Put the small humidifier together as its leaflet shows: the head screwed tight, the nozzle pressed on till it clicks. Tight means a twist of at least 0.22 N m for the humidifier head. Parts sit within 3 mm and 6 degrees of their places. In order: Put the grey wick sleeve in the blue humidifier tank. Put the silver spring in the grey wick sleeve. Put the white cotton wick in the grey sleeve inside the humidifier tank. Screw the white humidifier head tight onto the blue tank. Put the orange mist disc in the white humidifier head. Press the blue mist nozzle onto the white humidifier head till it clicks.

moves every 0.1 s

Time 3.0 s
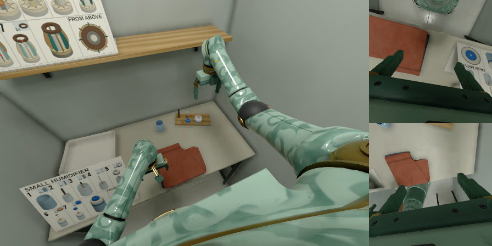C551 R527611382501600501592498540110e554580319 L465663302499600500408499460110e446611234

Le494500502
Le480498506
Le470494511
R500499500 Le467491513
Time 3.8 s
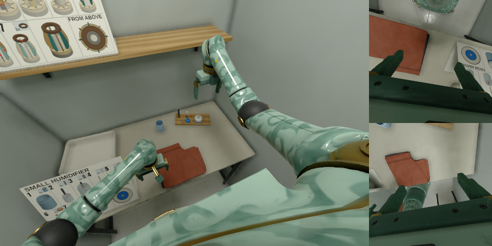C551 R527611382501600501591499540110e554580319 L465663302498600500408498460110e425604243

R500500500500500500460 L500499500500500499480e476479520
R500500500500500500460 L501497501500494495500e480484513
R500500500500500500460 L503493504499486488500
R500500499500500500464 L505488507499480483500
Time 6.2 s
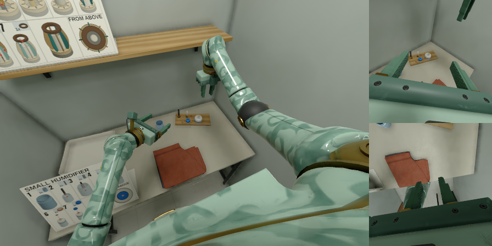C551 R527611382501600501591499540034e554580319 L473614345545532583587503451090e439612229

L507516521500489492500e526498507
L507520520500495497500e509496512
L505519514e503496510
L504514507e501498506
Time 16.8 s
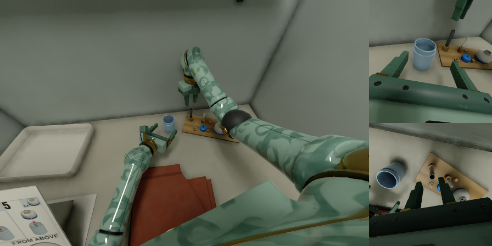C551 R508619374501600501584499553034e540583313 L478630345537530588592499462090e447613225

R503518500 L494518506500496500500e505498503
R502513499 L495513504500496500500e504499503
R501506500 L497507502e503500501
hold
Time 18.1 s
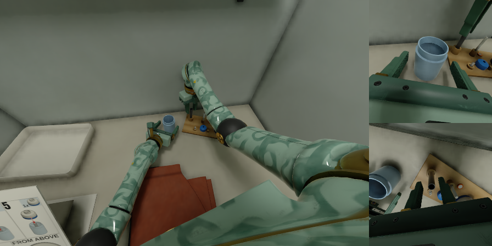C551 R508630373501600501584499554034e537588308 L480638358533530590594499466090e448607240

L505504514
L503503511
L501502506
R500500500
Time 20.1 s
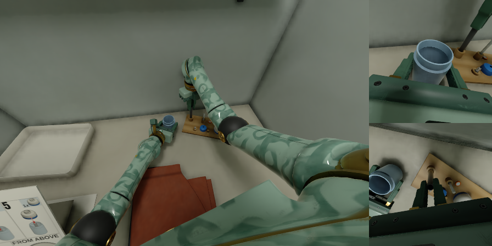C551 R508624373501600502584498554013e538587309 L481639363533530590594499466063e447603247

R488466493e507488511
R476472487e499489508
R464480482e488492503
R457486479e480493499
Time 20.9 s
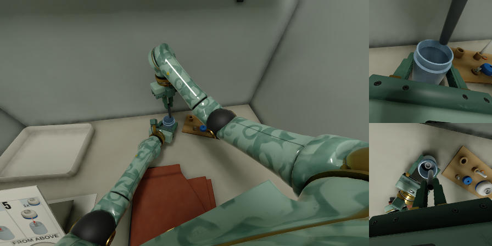C551 R481610360501600501584498554013e528580311 L481640363533530590594499466063e447603247

R493520497
R498525500
R499525500
R500521499
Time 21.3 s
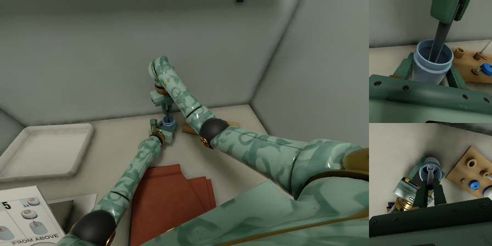C551 R480621359501600501584499554013e523584305 L481640363533530590594499466063e447603247

R501515499
R500507500
hold
hold
hold
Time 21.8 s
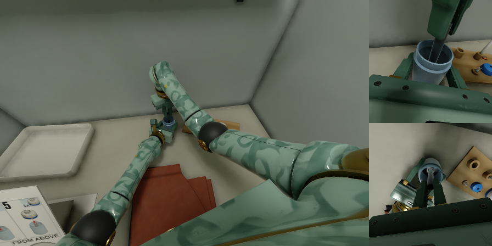C551 R480624359501600501584499554013e522586303 L481640363533530590594499466063e447603247

R500503500
R500506500
R500507499
R500507499
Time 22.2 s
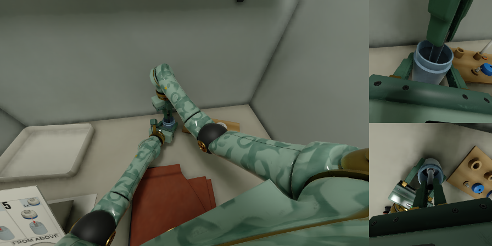C551 R480626359501600501584499554013e521586302 L481640363533530590594499466063e447603247

R500508500
R500510500
R500512499e501503498
R500511500
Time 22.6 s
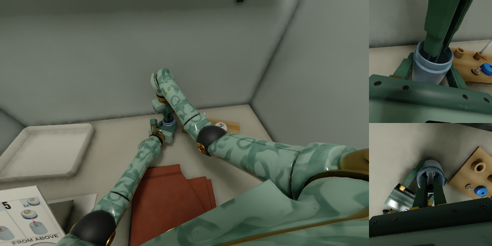C551 R480631359501600502584498554013e521587301 L481640363533530590594499466063e447603247

R500506500
hold
hold
R500500500500500500514
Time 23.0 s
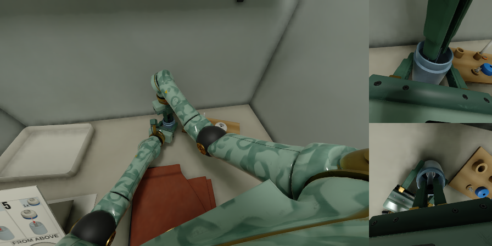C551 R480632359501600501584498554013e521588301 L481640363533530590594499466063e447603247

R500500500500500500509
hold
R500500499
R501498499
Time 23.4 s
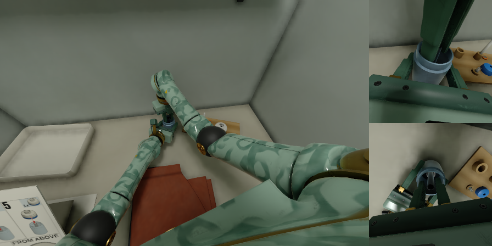C551 R480632359501600501584498554022e521588300 L481640363533530590594499466063e447603247

R501489500
R502480500500499500500
R506480500500496500500
R513486500500493500500
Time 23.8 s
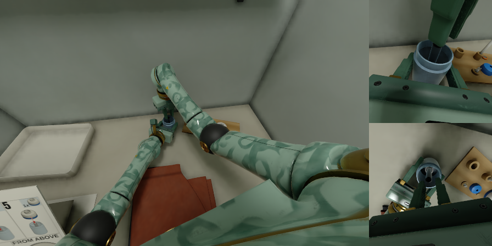C551 R482624359501600502582498557022e523587302 L481640363533530590594499466063e447603247

R524496498500491500500
R535506497499490500500e536515502
R542511497499490500500e541516500
R545513497499489500500e541516497
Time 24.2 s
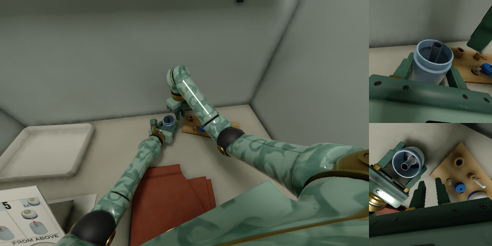C551 R497627358500600502572498569022e537593303 L481640363533530590594499466063e447603247

R545513496500489500500e540515495
R541513497500490499500
R530513498499492499500
R517513499499494500500
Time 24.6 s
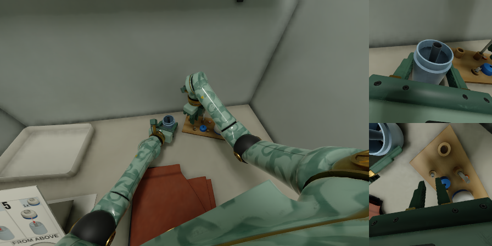C551 R512633357500600502562499578022e551599300 L481640363533530590594499466063e447603247

R507511500500497500500
R502509500
R500506500
hold
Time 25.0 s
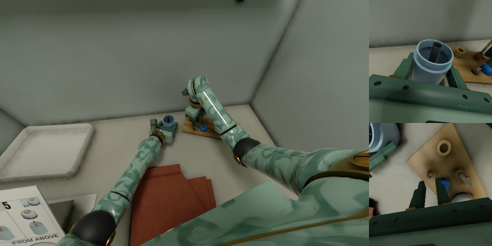C551 R513636357500600502561498579022e551600298 L481640363533530590594499466063e447603247

hold
hold
R500508500
R500516501
R500518500
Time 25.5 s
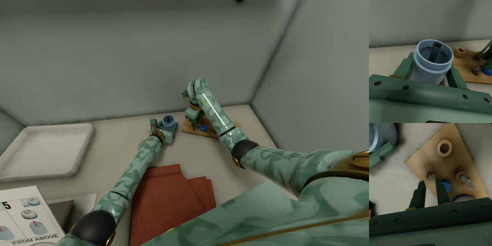C551 R513640357500600502561499579022e549602296 L481640363533530590594499466063e447603247

R501515501
R501512500e498502497
R500509500
hold
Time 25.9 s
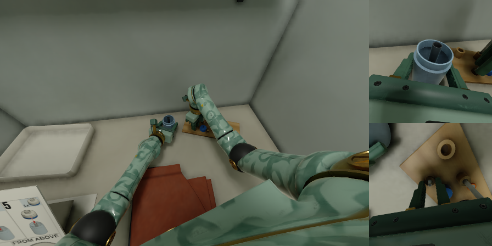C551 R514645357501600502561498579022e548603294 L481640363533530590594499466063e447603247

hold
R500500500
hold
R500500500500500500478
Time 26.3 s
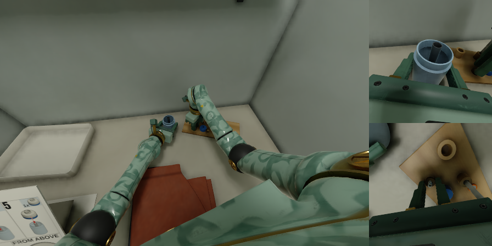C551 R514646357501600502561498579021e547603294 L481640363533530590594499466063e447603247

hold
hold
hold
hold
hold
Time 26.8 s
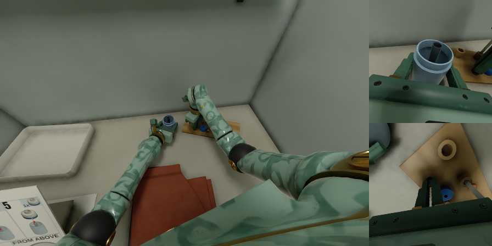C551 R514646357500600502561498579006e547603294 L481640363533530590594499466063e447603247

R499490500
R497480500
R487477500
R476478501
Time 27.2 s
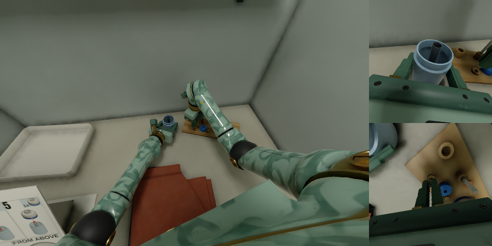C551 R511639357501600502561498579006e548601297 L481640363533530590594499466063e447603247

R467477503
R461476503e477482516
R459476502
R460476502
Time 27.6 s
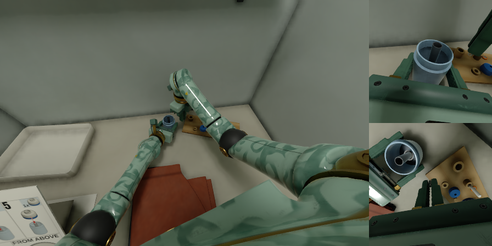C551 R495629359501600502561498579006e538593303 L481640363533530590594499466063e447603247

R462478502
R467482502
R476491501
R486500501
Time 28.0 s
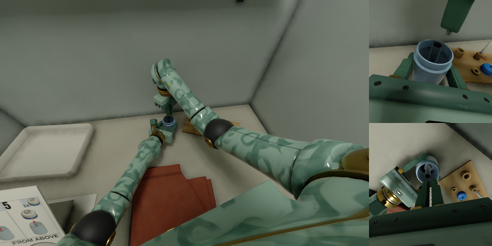C551 R481622359501600501561498579006e526585306 L481640363533530590594499466063e447603247

R494506500
R498508499
hold
R501502500
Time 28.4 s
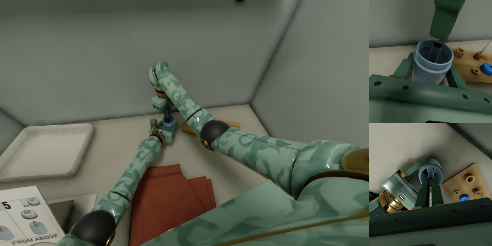C551 R479624359500600502561498579006e524586304 L481640363533530590594499466063e447603247

hold
R500500500
R500500500
R501503500
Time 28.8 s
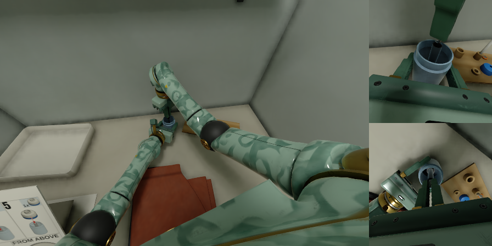C551 R479624359500600502561498579006e524586304 L481640363533530590594499466063e447603247

R501505500
R501506500e502501500
R500506500
R500504500
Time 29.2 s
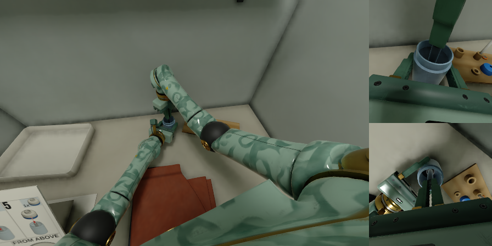C551 R480627359501600502561498579006e524586304 L481640363533530590594499466063e447603247

hold
hold
R500500500500500500516
hold
R500499500
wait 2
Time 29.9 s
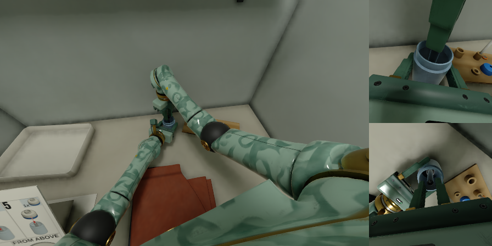C551 R480627359500600502561498579022e524586303 L481640363533530590594499466063e447603247

hold
R501499500
R502491500
R506483501
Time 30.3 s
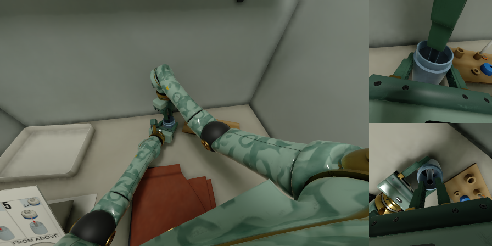C551 R480626359501600502561498579022e524586304 L481640363533530590594499466063e447603247

R519485504
R533493507
R543499509e536508509
R549501510e541507508
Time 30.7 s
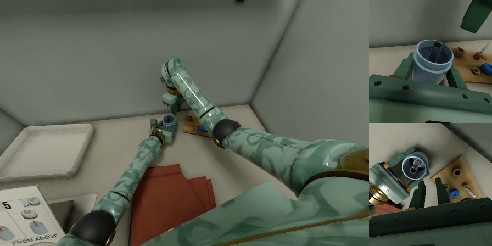C551 R493622362500600502561498579022e536588308 L481640363533530590594499466063e447603247

R551501510e540506505
R550500510e537504503
R548501510e533502502
R546502511e529501501
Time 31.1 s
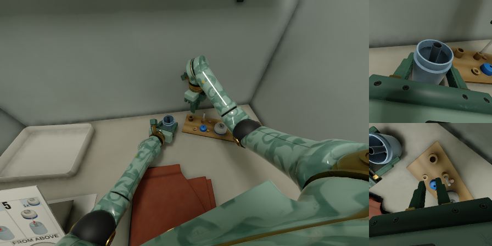C551 R515622367500600502561498579022e552590309 L481640363533530590594499466063e447603247

R534505508
R521508505
R509511502
R502510500
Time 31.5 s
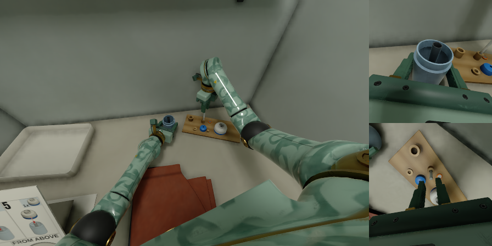C551 R525625369500600502561499579022e557592308 L481640363533530590594499466063e447603247

R500506500
hold
hold
hold
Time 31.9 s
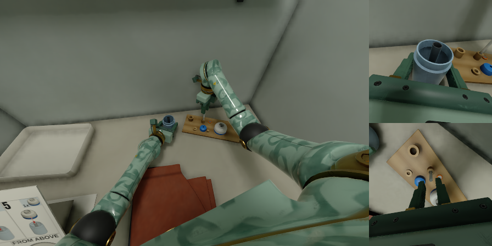C551 R525627369500600502561498579022e556592307 L481640363533530590594499466063e447603247

R500507500
R500514500
R500513500
R500509500
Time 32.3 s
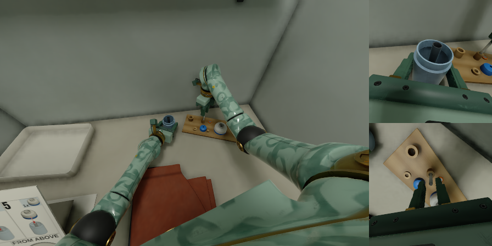C551 R526632370500600502561499579022e554594305 L481640363533530590594499466063e447603247

hold
R500501500
hold
hold
R500500500500500500478
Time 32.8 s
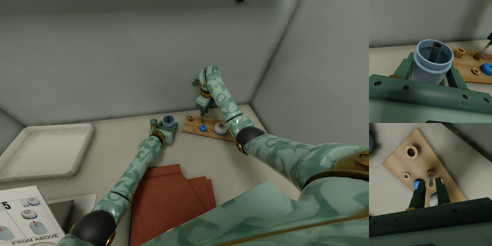C551 R525632370500600502561498579021e554595305 L481640363533530590594499466063e447603247

hold
hold
hold
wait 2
R500488500
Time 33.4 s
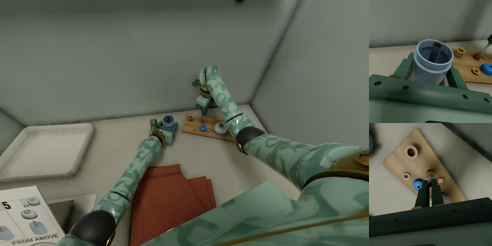C551 R525632369501600501561499579007e553595305 L481640363533530590594499466063e447603247

R499477500
R495473499
R487474498e506486513
R473478495
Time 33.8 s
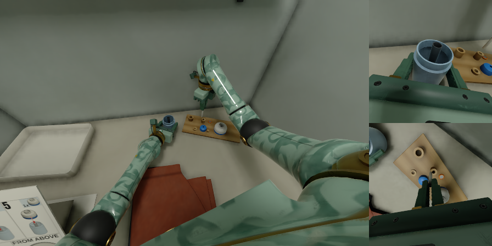C551 R521621369501600502561498579007e556590309 L481640363533530590594499466063e447603247

R462482493
R456484491
R454485489
R454486489
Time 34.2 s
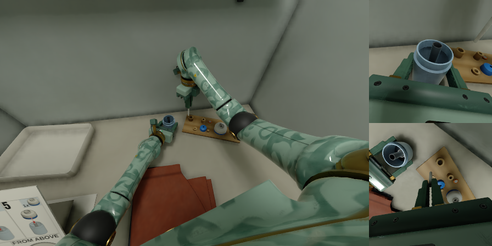C551 R502614365501600502561498579007e547585312 L481639363533530590594499466063e447603247

R453486490
R455485490
R460486490e473486500
R470493492
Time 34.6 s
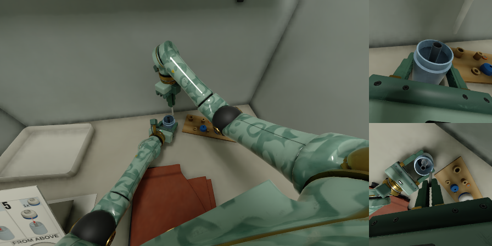C551 R483608361501600502561498579007e533580313 L481640363533530590594499466063e447603247

R481501495
R491507497
R498509499
R501506500
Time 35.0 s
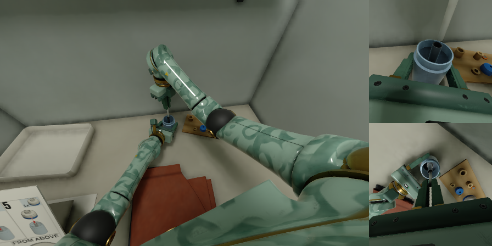C551 R480611360500600501561499579007e527580311 L481640363533530590594499466063e447603247

hold
hold
R500503499
R500506499
R500508499
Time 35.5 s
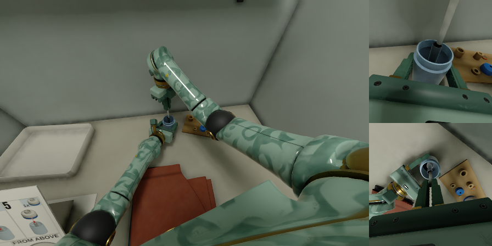C551 R480612359500600501561499579007e527581310 L481640363533530590594499466063e447603247

R499509499
R499513499
R500518500
R500522500
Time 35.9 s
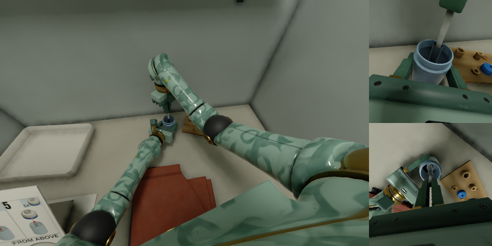C551 R480618359500600501561499579007e525584307 L481640363533530590594499466063e447603247

R500523500e497508491
R500520499
R500513500
R500507500
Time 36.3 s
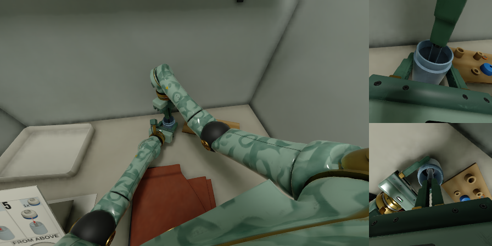C551 R480627359500600501561499579007e524586303 L481640363533530590594499466063e447603247

hold
hold
hold
hold
R500500500500500500540
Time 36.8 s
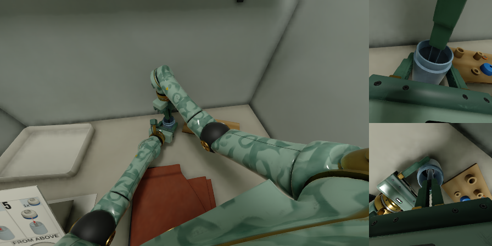C551 R480627359500600502561498579007e524587303 L481640363533530590594499466063e447603247

R500500500500500500540
R500499499500500500540
R500499499500500500537
hold
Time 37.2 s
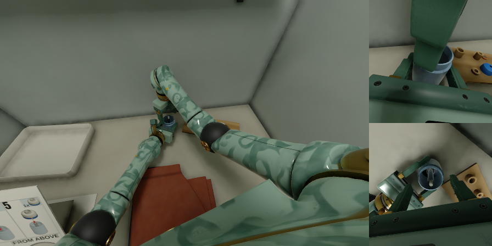C551 R480627359501600502561498579080e524587303 L481640363533530590594499466063e447603247

hold
R500498500500499500500
R501490500500498500500
R503482500500494500500
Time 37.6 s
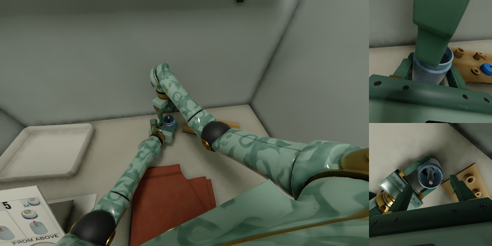C551 R480624359500600502559498581080e524586304 L481640363533530590594499466063e447603247

R510484500500478500500
R519491499500461500500e531502513
R531499498500453500500e543506513
R541505497499452500500
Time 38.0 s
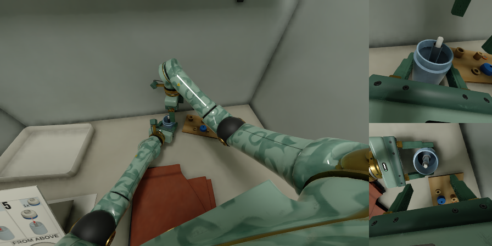C551 R490621358499600503505498600080e537587309 L481640363533530590594499466063e447603247

R545508497499452500500
R545508496499452500500e543510497
R546507496499451500500e538510493
R546507496500451500500e537509491
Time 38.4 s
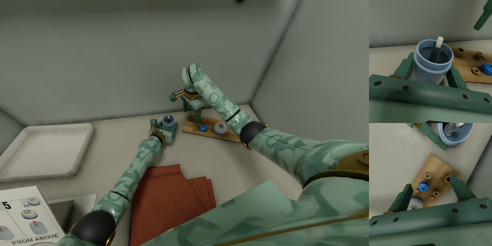C551 R510624357498600501436498577080e556592308 L481640363533530590594499466063e447603247

R547507497500452499500e536508489
R548507497500453499500e534507488
R547507497499452500500e531507486
R546507498500452500500e528506484
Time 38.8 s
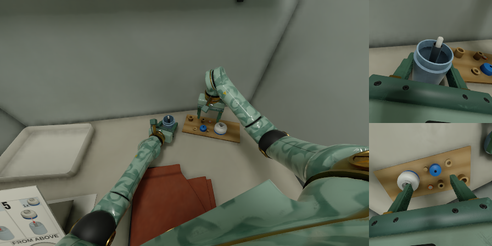C551 R531627356498600500401498514080e571595302 L481639363533530590594499466063e447603247

R544507497500452499500e526504484
R539506496500454499500e520504486
R528507497500461500500e511506488
R516510499500471500500e503506491
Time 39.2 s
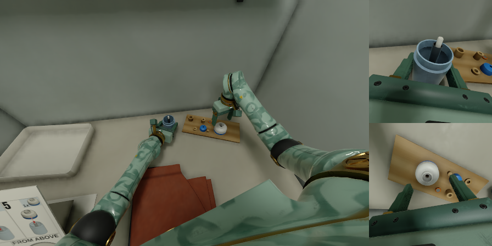C551 R546630355498600499412498453080e580598295 L481640363533530590594499466063e447603247

R507511500500484499500e497506494
R503509500
R501506500
R500502500
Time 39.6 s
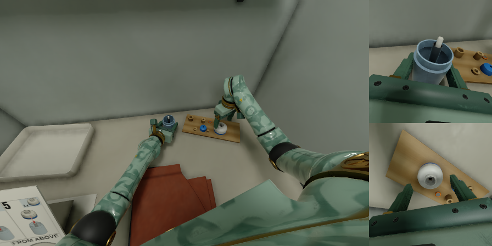C551 R547634355499600499416498445080e579600293 L481639363533530590594499466063e447603247

hold
hold
R501510501
R501520501e483512490
R500524500e476515487
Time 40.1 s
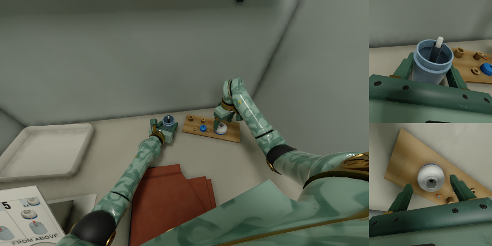C551 R547638355499600498416498446080e576602291 L481640363533530590594499466063e447603247

R500523500e477513488
R500518500e484509492
R500512500
R500506500
